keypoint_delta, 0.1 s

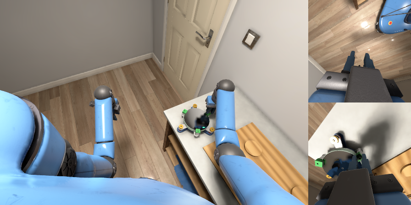R 332 752 441, 0 100 1, 100 0 -9, 16. L -225 754 412, 3 100 3, -21 4 -98, 30. Base. Camera 852, 0 83 56, 100 0 0

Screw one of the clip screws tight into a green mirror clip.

R499500499504501484499500517 L500500500 B500500500
